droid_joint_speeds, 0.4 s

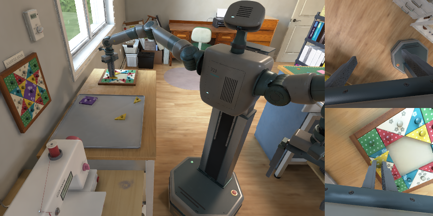R joints 54 108 -83 66 -68 71 36, 195 -903 917, -1 2 -100, -99 -15 0, 14. L joints -14 119 20 120 117 -80 36, 440 433 1119, 0 0 -100, 0 -100 0, 128. Torso joints 702. Base. Camera 954 390 1594, -60 -57 -56, -71 70 5

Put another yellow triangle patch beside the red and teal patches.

[0.03, -0.13, -0.18, -0.47, 0.20, 0.02, -0.33, 0.94, 0.00, 0.00, 0.00, 0.00, 0.00, 0.00, 0.00, 0.00, 0.000, 0.000, 0.000, 0.000]
